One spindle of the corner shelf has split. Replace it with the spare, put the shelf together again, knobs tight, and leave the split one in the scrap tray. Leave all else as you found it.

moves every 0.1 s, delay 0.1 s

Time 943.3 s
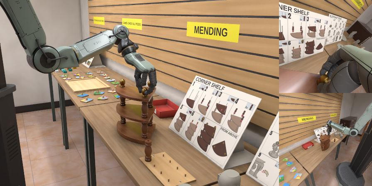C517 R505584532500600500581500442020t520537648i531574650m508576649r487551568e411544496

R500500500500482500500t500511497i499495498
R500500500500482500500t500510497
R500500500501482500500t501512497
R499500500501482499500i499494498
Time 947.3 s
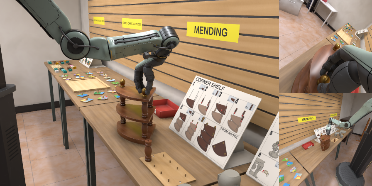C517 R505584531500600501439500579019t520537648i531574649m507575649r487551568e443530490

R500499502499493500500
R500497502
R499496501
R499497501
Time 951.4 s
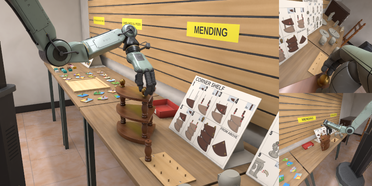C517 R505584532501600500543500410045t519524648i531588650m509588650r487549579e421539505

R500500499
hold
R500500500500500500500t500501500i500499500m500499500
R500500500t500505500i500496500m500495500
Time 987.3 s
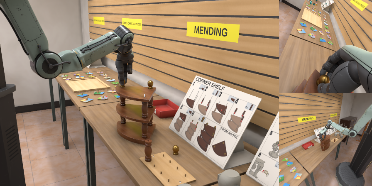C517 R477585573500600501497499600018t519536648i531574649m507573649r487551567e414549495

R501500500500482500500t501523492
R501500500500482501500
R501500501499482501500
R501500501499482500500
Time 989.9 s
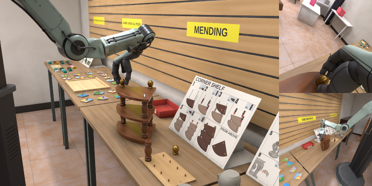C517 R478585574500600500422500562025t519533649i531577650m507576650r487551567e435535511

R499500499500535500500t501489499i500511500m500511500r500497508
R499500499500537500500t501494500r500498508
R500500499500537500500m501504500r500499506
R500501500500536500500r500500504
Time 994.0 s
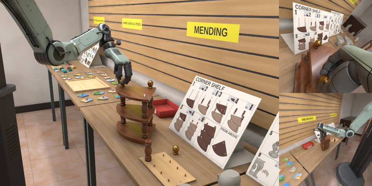C517 R478585574501600500571499429019t520537648i530574649m508575649r487549575e410542519

Rt502526491i498488496m500488495r500501497
Rt502523492i498490497m500489496r500501497
R500500499500498500500t501520494i499492498m499491497r500501497
R500500499500494500500t501518495i499493498m500492497r500501497
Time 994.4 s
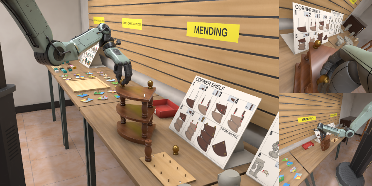C517 R478585574501600500571499429019t520537648i530574649m508575649r487550571e410542519

R500500499500489500500t501516495m500493497
R500500499500485500500t500515496i499494498m500494498r500501498
R500500499500483500500t500514496i499495498r500501499
R500500499500482500500
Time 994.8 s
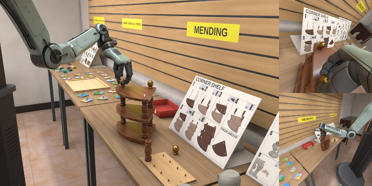C517 R478584573501600500583499444020t520536648i531575649m508575649r487551568e408544515

R500500499500482500500
R500500499500482500500t500516495i499493498m500493497
R500500499500481500500t500518495i499492498m500492497
R500500499501481500500t500519494
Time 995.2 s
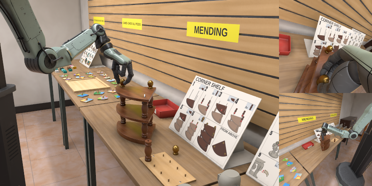C517 R477584573500600499595500468020t520537648i531575649m508575649r487551568e404548508

R500500499501482500500t500520494i499491498m500491497
R500500499500482500500
R500500500500482500500t500519495
R500500500501482500500t499517495i498493498m499492497
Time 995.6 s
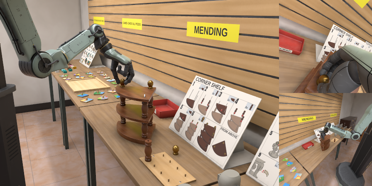C517 R477584573500600500600500496019t520537648i531574650m508575649r487551568e402550502

R500500499501482500500t499515496i499494498m499493497
R500500499500482500500t499513497i499496499m500495498
R501500499500482500500t499511497
R501500500500482500500t499510497i499497499m500496498
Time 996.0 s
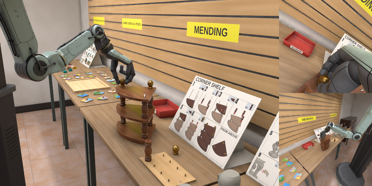C517 R477584573500600500597500524020t520536649i531575650m508575649r487551568e400552496

R501501500500482500500t499509498m500496499
R501501499501482500500t499508498m500497499
R501500499501482500500t499510497m500496498
R501500500500482500500t499511497
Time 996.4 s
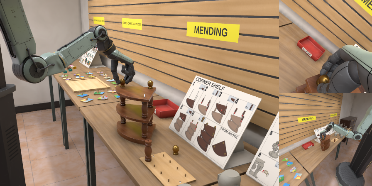C517 R477584573500600500587500550021t520536649i531575650m508575650r487551568e399553493

R501501500500482500500
R501501500500482500500t499514496i499495498m500494498
R501500499500482500500t499516495i499494498m500493497
R501500499500482500500t499517495i499493498
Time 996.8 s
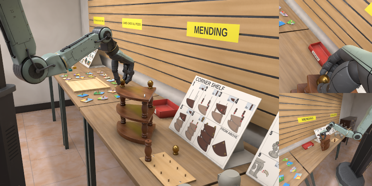C517 R477584573500600500570500572020t520536648i530575649m508576649r487551568e400553491

R501500500501482500500t500518495i499492498m500492497
R501500500501482501500m499491497
R502500500500482501500t500519494
R502500500500482500500t500517495
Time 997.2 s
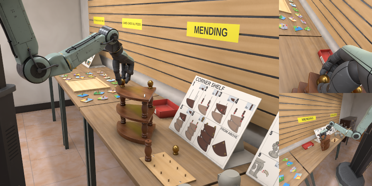C517 R477584573500600501547499588019t520537648i531575650m508575649r487551568e403552491

R501500501500482500500t499516495i499493498m500493497
R501500501500482500500t499514496
R502500500500481500500i499494498m500494498
R502500500500481501500t499513496
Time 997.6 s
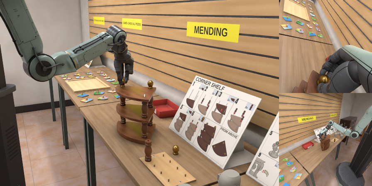C517 R477584573500600501521499598019t520537648i531574649m508575649r487551568e408551493

R502500501500482501500i499495498m500494498
R502501501500482500500
R502501501500482500500
R501500500499482500500t499517495i499493498m500493497
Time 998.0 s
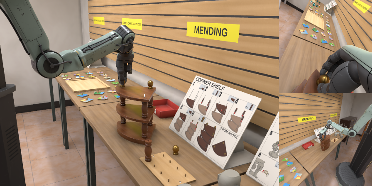C517 R477584573500600501493499600020t520536648i531574649m508575649r487551568e415549496

R501500501499482500500t500520494i498492498m500491497
R502501501500482501500t500520494i498491498m500490496
R501500500500482501500
R501500501500482500500m500491496
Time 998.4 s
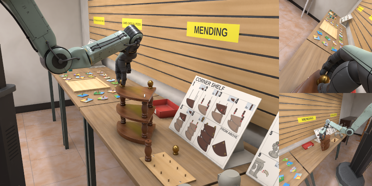C517 R477584573500600501466499594019t520537648i531575650m508575649r487551568e422545499

R501501501500482500500t500518495i499492498m500492497
R501501501499482500500t499516495i499493497
R501501501499482501500t499514496i499494498m499493498
R500501501500482501500t499513496m499494498
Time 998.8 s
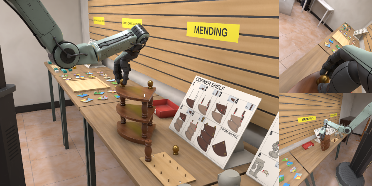C517 R478584573500600500441500581019t519537648i531574649m509575649r487551568e428541504

R500500501500482500500
R501501501499481500500
R500501501499484500500t500515496m500493497
R500500501499488500500t500516496i498493498m500492497
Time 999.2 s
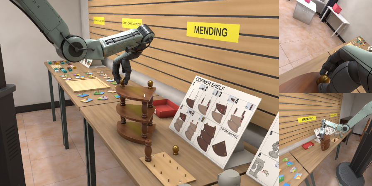C517 R478584573500600500421499562019t519537648i531575649m508576649r487551568e434536509

R500500501500493500500i498492498
R500501501500497500500t500517495
Rt499516495i499493498
Rt499514496m500493497
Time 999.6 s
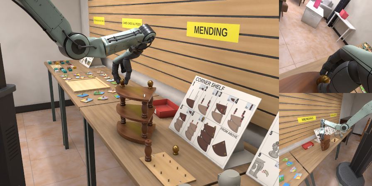C517 R478584573500600501416500554019t519537648i530575650m508575649r487551568e436534511

Rt499512497i499494499m500494498
Rt500506498i499497499m500497499
R499501502t500501500i499500500m499500500
Rt500499500i500501500m500501500
hold
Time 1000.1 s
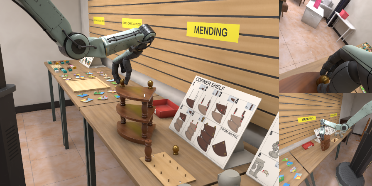C517 R477584573500600500416500554022t520535649i530575650m507576649r487551568e436534512

R500500501500505500500i500501500m500502500
R500499500500513500500t500500499i500502500m500502500
R500500500500522500500t500496500i500506500m500505500r500499501
R499500500500530500500t500491499i500510499m500508500r500498506
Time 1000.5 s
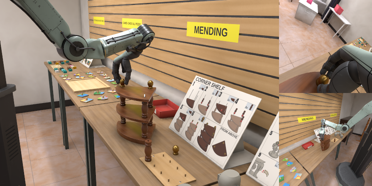C517 R478584573500600500425500566025t520534648i530578650m508578649r487551568e435536510

R499500500500534500500t500490500i500510500m500509500r500497508
R499500500500536500500t500494500i500506500r500498508
R500500500501536500500r500499506
R500500499501536500500r500500504
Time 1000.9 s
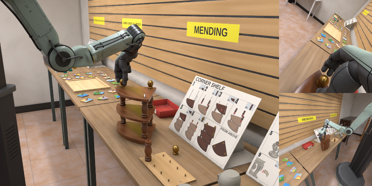C517 R477584573499600500468500595045t519524648i530588650m508587649r487548576e424544501

R499501499500536499500
R499501500500536499500
R499500501500535499500
R500500500500534499500
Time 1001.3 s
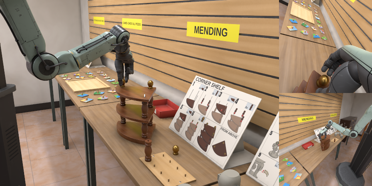C517 R477584573499600500523500597045t519524648i530588650m508588649r487548579e411550494

R500500500500533499500
R500501500500531499500
R500501500500531500500
R499500500499531500500
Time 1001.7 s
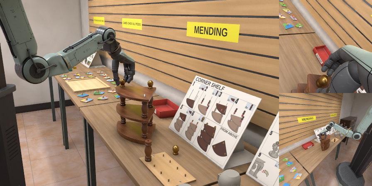C517 R478584573500600501567499574045t519524648i530588650m508588649r487548579e402552491

R499500501499531499500
R500501501499532499500
R501500500499532500500
R500500500499533500500
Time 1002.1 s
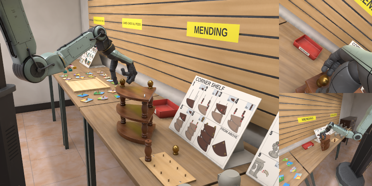C517 R478584573500600501594500533045t519524648i530588650m508588649r487548579e399552493

R500501501499535500500
R500500501499536500500
R499500501499536500500
R499500501499536500500
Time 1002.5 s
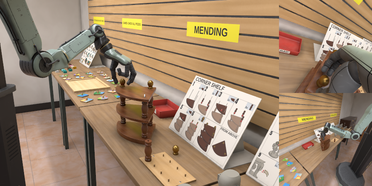C517 R478584573500600501598500480045t519524648i530588650m508588649r487548579e402550502

R500499500499536501500
R500499500498531501500
R500500500498524501500
R499500500499514501500
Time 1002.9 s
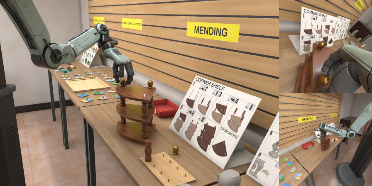C517 R478585574501600500576500435045t519524648i530588650m508588649r487548579e408544515

hold
R500499499499501500500
hold
hold
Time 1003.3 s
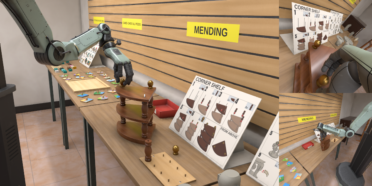C517 R478584573501600500570499429045t519524648i530588650m508588649r487548579e410542519

Rt500504500i500497500m501497500
Rt500507500i500494500m501493500
Rt500510500i500491500m500490500
Rt500507500m500494500
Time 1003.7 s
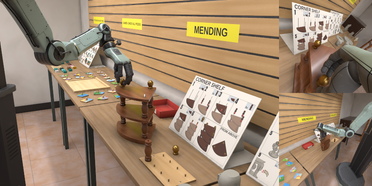C517 R478584573501600499570499429036t520529648i530584650m509583650r487548579e410542519

Rt501513497i499494499m499495498r500500499
Rt500499500i501500500m500499500r500500501
R500500500t500497501i500498501m500497501
Rt501511497i500495499m500496499r500500499
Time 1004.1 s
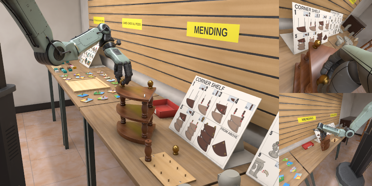C517 R477584573501600499570499429025t520534648i531578649m508577649r487548579e410542519

Rt503533488i498484495m499485494r500500497
Rt506548477i497477491m499478489r500500496
Rt505542481i497481492m499482491r500500496
Rt505539483i497481493m499482492r500500496
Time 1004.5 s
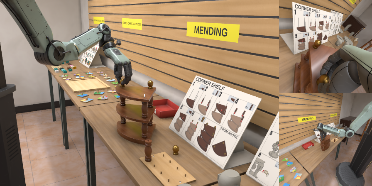C517 R477585573501600499570499429018t520538648i531574649m508575649r487548576e410542519

Rt504534486i497483494m499484493r500500497
Rt503530489i498486496m500487495r500501497
Rt502525492i498489497m500490496r500501497
Rt502521494i499491497m500492497r500501497
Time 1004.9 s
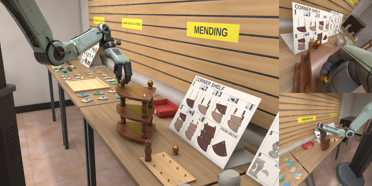C517 R477584573501600499570499429019t520537648i531575649m508575649r487549572e410542519

Rt501516496i499493498m500494498r500501497
R501500500500498500500t501511497i499495499m500496499r500501497
R501500500500494500500t500510498i499496499m500497499r500501498
R501500500501489500500t501509498r500502499
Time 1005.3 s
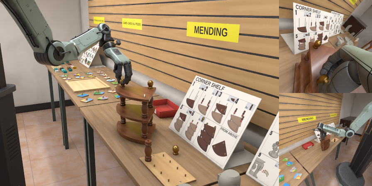C517 R477584573500600499572499430020t520536648i531575650m508575649r487550568e410542519

R500500500501484500500i499496499
R500500500500482500500t501509498i499497499
R501500500500482500500t500508498
R501500500500482500500
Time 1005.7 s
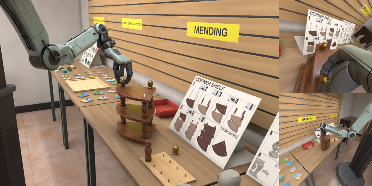C517 R477584573500600500586500450021t520536649i530576650m508575649r487552568e407545513

R500500500500482499500
R500500500500482499500t500511497i500496499
R501500500501482500500
R501500500501482500500t500514496i499493498m500494498
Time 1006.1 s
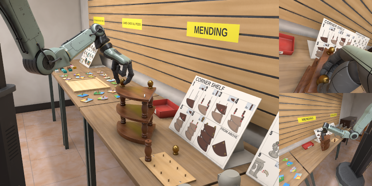C517 R477584573500600500597499476021t520536649i531575650m508575649r487552568e404549507

R501500500500483500500t501514496
R501500500500483500500
R501500500501482500500
R501500499501482500500
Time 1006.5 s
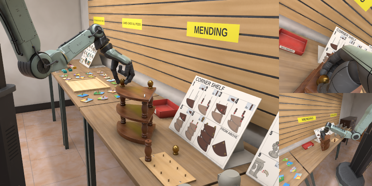C517 R477584573500600500600500503020t520536649i531575650m508575649r487552568e401551500

R500500500500482500500
R501500500500482500500
R501500500501482500500
R500500500501482500500
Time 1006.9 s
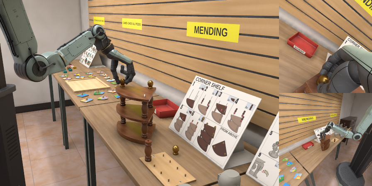C517 R477584573500600500595500531020t520536649i531575650m508574649r487552568e400552495

R500500500500482500500i499495499m500496499
R500500500500483500500
R500500500501483500500
R500501500501482500500t499513496
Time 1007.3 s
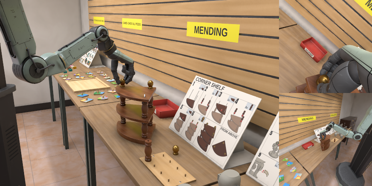C517 R477584573500600500583500556020t520536649i530575650m508575650r487552568e399553492

R501501500500482500500t499511497
R501501500500482500500i500495498
R501501500500482500500
R500501500500483501500i499496499
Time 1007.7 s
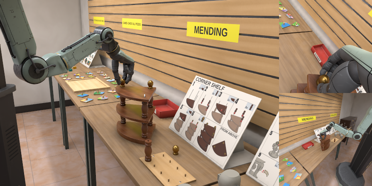C517 R477584573501600501564499577020t520536648i531575650m508575650r487552568e401553491

R500501500500483501500t499512497
R500500500500482500500t499513497i499495499m499495498
R500500500500482500500
R501500500500482501500
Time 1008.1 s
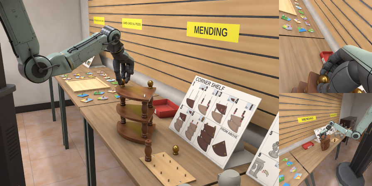C517 R477584573501600501540499591020t520536649i531575650m508575650r487552568e404552491

R501501500500482501500t499511497m500496498
R501500500500482500500t499510498i499496499m500497499
R501500500499482500500t499509498
R501501500499483501500t499508498i499497499
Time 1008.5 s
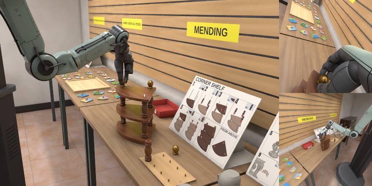C517 R477584573501600501513499599020t520536649i531575650m508575650r487552568e410550494

R501501500500483501500t498507498
R501501500500482500500t498506498i500497499m501498499
R501501500500482500500r500499501
R501501501499482501500t499508498m500497499
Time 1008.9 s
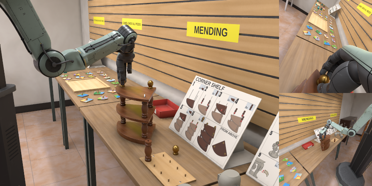C517 R478584573501600501486499599021t520536649i531575650m508575650r487552568e416548497

R501500501499482501500t499511497i499495498m500495498
R501500500500482500500t499514496i499494498m500494498
R501500500500482500500r500501499
R501500501499483500500t500516496i498493499m500493498
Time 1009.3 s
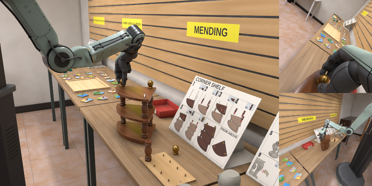C517 R478584573500600501459499591020t520537648i531575649m508575649r487551569e423544501

R500500501499483500500i498492498
R500500500499482501500
R500500500499482501500t499514496i499494498m499495498
R500500500499482500500t499510497i499495498m500496498
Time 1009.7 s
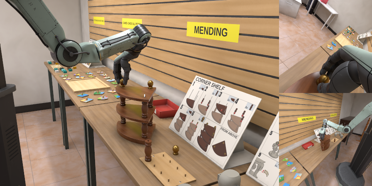C517 R478584573500600501435499576019t520537649i531575650m508575650r487552568e430540505

R500500500500482500500t499507498i499497499m500497499
R500500500500485500500t499506498m500498499
R500500500499489500500t499507498i499496499m500496499
R499500501499493500500t499510498i499495499
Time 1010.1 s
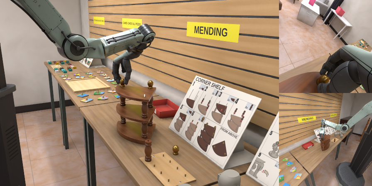C517 R478584573500600500419499558021t520536648i531576650m508576650r487552568e435535510

R500500501500497500500t500513497i499493498m500494498
R500500500t500514496
Rt500512496i499494498m500495498
Rt500510498i499496499m500496499
Rt500505499i500498499m500498499
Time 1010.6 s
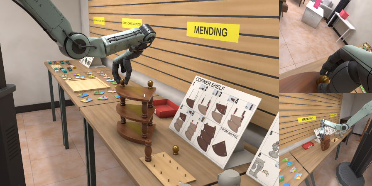C517 R478584573500600500416499554020t520536648i531575650m508575650r487552568e436534512

R499500501t500500501i500500501m500501500
Rt500499500i500501500
Rm500501500
R499501500500505500500t500500499i500501499m500501500
R500500500500512500500t500499500i500502500m500502500
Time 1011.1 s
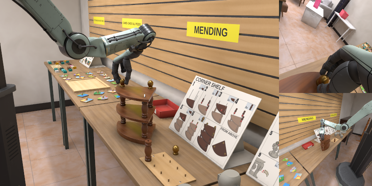C517 R478584573500600500416500554023t520534649i531576650m508576650r487552568e436534512

R500500500500522500500t500496499i500505500m500506500r500499501
R499500500500530500500t500492499i500508500m500509500r500498505
R499500499500534500500t500491500i500509500m500510500r500497508
R499500499500536500500i500507500r500497508
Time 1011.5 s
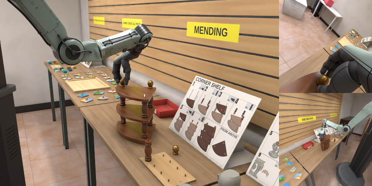C517 R478584573499600500437500578033t519530648i531581650m508582650r487551569e430540506

R499500500501537499500m500503500r500499506
R500500500501536499500r500500504
R500501500500535500500
R500501500500536500500
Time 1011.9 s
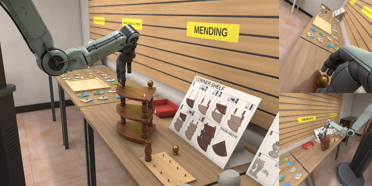C517 R477584573499600500489500599046t519524649i531588650m508588650r487548578e417548497

R500500500500535499500r500500501
R500500500500534499500
R499501500500533499500
R499501500500531499500
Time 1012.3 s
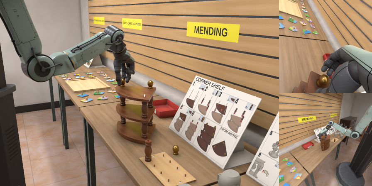C517 R478584573499600501542500591046t519523649i531588650m508588650r487549580e405552492

R500500500499531499500
R500500501499531499500
R500500501499531499500
R500500501499532500500
